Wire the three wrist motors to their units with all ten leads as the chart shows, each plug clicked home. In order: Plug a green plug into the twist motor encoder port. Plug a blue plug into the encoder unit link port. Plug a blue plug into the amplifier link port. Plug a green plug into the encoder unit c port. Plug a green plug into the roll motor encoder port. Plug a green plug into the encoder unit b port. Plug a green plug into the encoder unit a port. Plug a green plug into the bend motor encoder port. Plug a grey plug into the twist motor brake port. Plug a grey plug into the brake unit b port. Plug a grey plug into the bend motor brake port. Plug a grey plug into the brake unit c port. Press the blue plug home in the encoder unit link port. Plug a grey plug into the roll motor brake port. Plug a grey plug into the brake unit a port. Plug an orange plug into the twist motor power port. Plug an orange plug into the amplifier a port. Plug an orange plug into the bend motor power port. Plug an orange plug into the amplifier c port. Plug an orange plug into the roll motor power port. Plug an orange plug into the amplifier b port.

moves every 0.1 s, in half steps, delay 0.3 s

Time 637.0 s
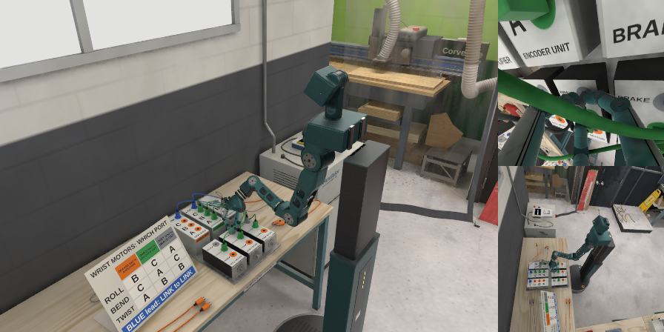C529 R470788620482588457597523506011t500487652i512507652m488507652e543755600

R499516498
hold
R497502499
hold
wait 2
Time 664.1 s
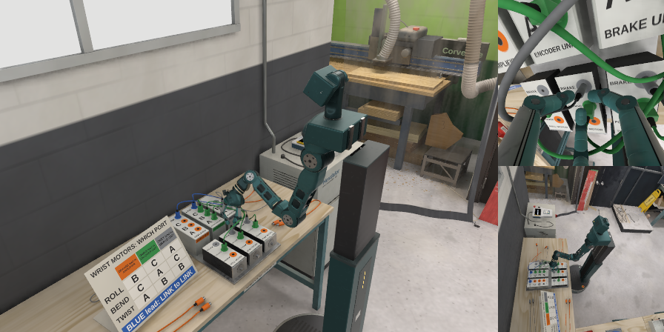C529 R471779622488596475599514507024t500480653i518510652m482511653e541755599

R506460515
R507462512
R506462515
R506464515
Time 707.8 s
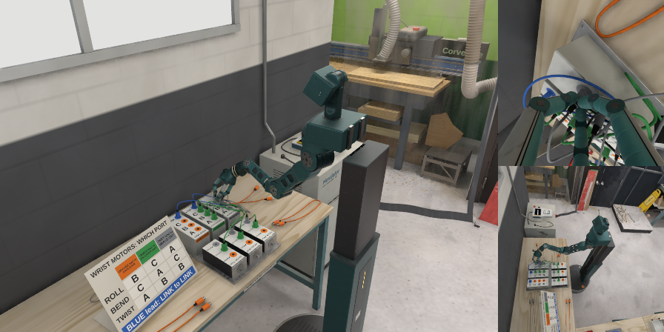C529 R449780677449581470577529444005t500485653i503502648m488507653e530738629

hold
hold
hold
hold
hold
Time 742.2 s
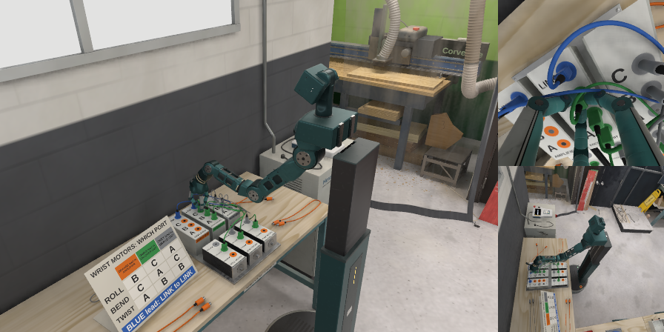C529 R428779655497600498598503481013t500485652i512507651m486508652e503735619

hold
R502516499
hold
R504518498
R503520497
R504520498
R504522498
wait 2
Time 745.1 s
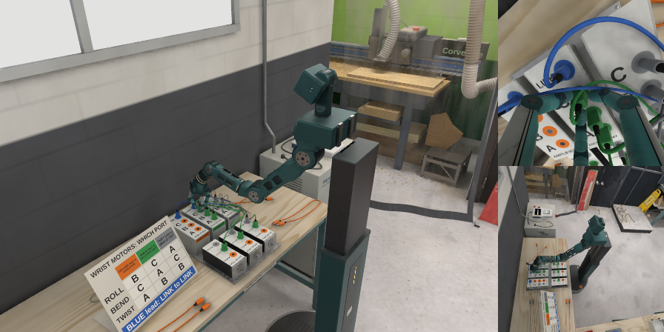C529 R429780655498600498598502481028t500477652i519511652m481511653e503736619

R500488500i503502500m497501500
R500486500
R501486502
R501484502
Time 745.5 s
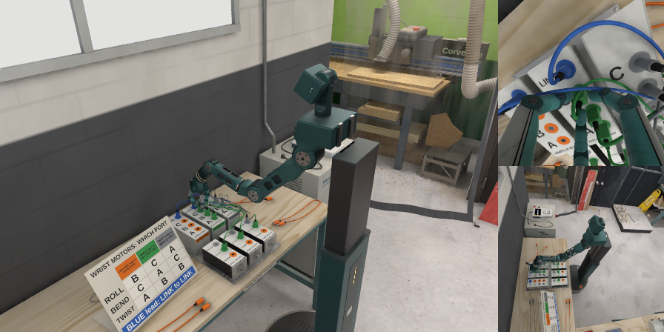C529 R429777655498600498598502481030t500477652i520511652m480512653e503735619

R500478500
R497472499
R497468499
R499466498
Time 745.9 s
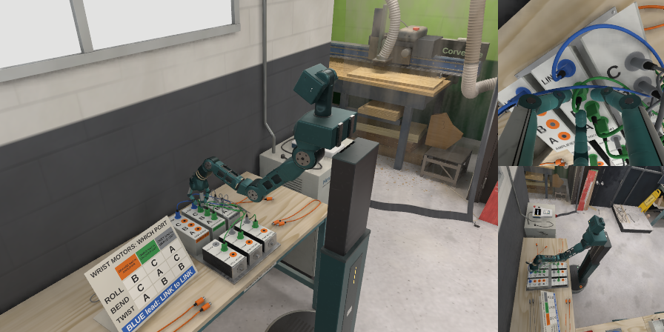C529 R429774655498600498598502481034t500475652i522513652m478513653e502735620

R500468500
R500472500
R501482502
hold
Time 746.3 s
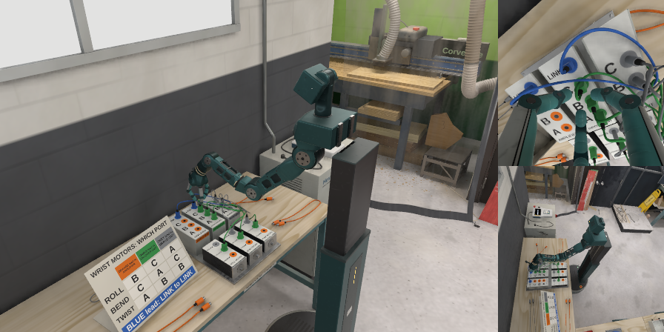C529 R429767655498600498598502481034t500475652i522513652m478513653e501733620

hold
hold
hold
hold
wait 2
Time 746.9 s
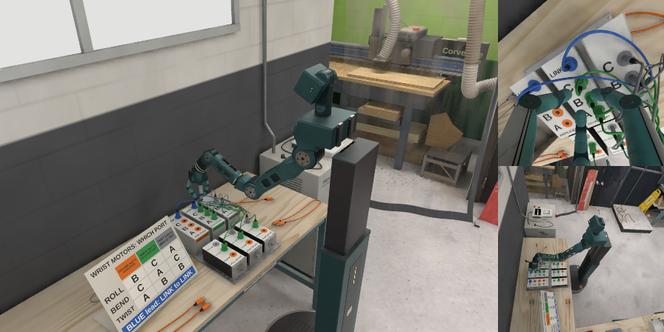C529 R429764655498600498598502481034t500475652i522513652m478513653e500732621

R500498500
R500486500e500484500
R500468500e500466500
R500452500e500454500
R502446499e498452501
R500446500e498452501
R500454500e500456500
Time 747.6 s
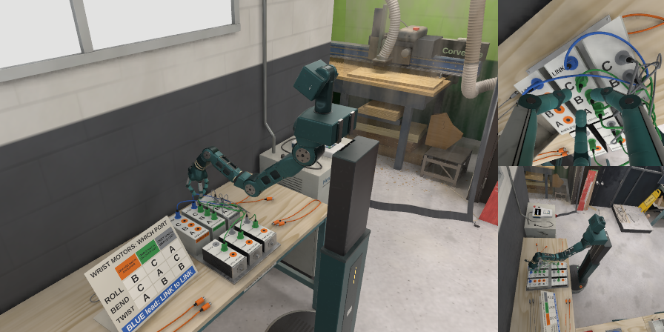C529 R429760655498600498598502481034t500475652i522513652m478513653e500729621

R500458500e500458500
R500460500e500460500
R500466500e502462499
R502482499e504472498
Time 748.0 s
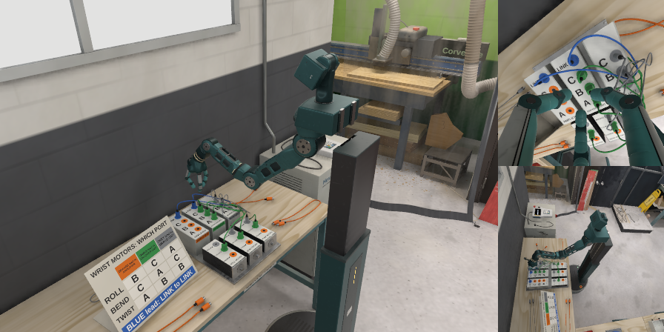C529 R429749655498600498598502481034t500475652i522513652m478513653e499719621

hold
hold
hold
R498498501
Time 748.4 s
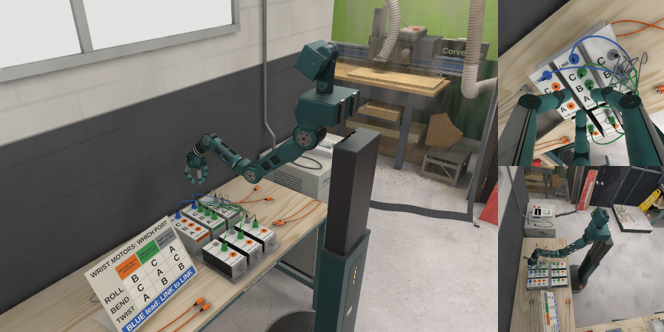C529 R429743655498600498598502481034t500475652i522513652m478513653e500711621

Rt500499500m499500500
R491500495500492500500
R481504486500482500500
R475506482502474499500
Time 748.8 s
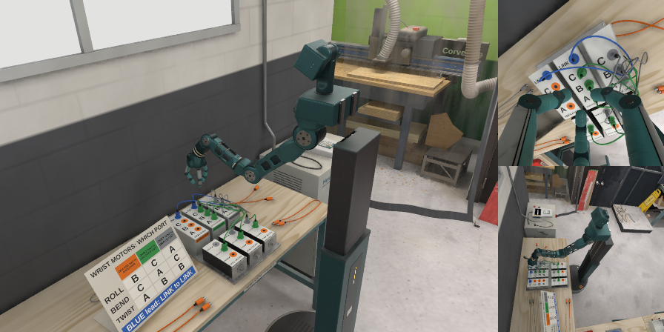C529 R429743655498600498598502481034t500475652i522513652m478513653e500711621

R473508483502472499500
R473506483502474499500
R473506483500474500500
R473506483501474502500
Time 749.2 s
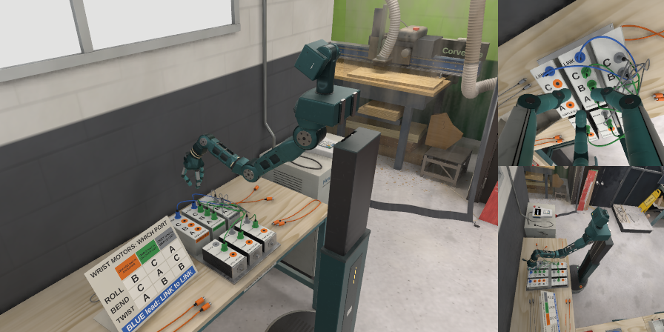C529 R425744653499600498600501494035t500474653i522513652m477513653e498709621

R473504483503474501500
R473506483502474499500
R473504483500474500500
R473506483500474500500
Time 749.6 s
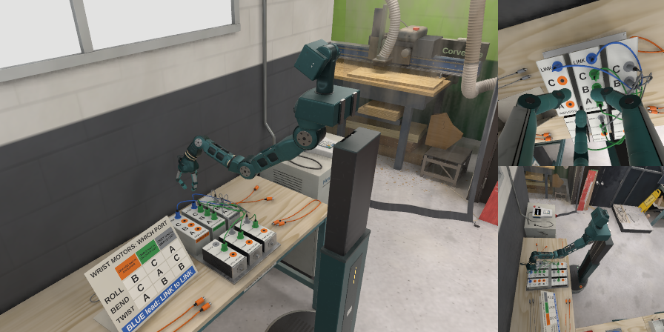C529 R419746649499600499599501514035t500474653i522513652m477513653e494705621

R475506482502474499500
R482504488502480499500
hold
hold
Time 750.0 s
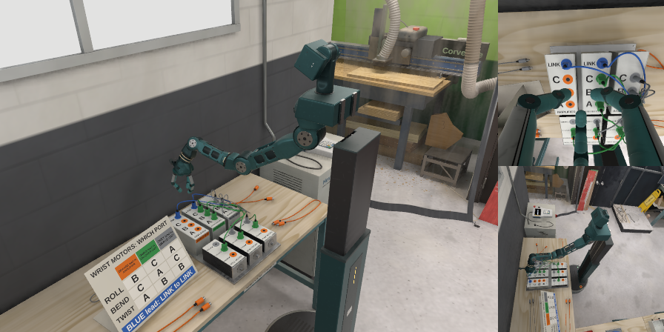C529 R414747645500600500595500532035t500474653i522513652m477513653e490700621

hold
hold
hold
R501500502
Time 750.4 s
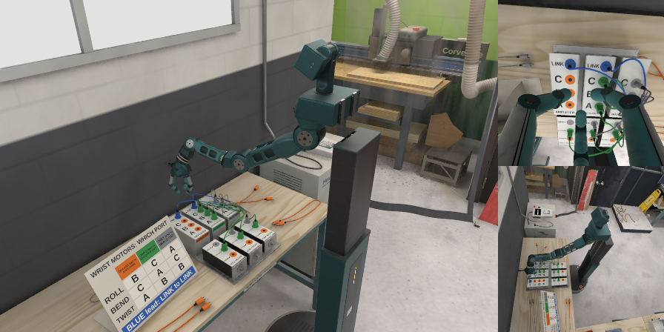C529 R412747644500600500592500539035t500474653i522513652m477513653e487696621

R502500504 B500500502
R502500504 B500500505
R502500506500502500500 B500500507
R503500507 B500500509
R505500513500502500500 B500500510
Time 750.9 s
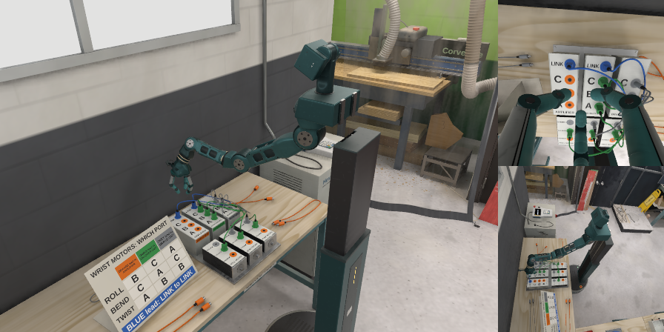C529 R412747644500600500592500539035t500474653i522513652m477513653e487696621

R507500517500504500500 B500500512
R509500522 B500500514
R513500525500504500500 B500500516
R514500529500506500500 B500500518
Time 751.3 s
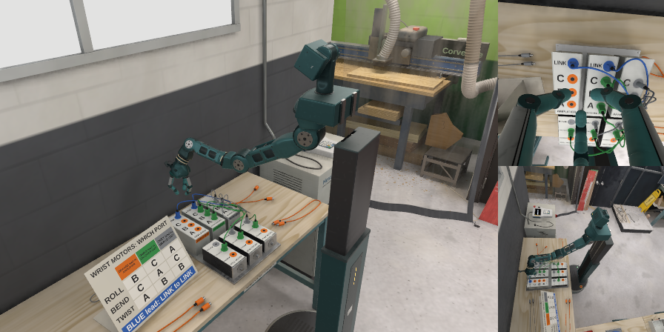C529 R411747642500600500592500540035t500474653i522513652m477513653e487696620

R516500532500506500500 B500500519
R515500537500506500500 B500500520
R517500541500508500500 B500500521
R518500544500508500500 B500500522
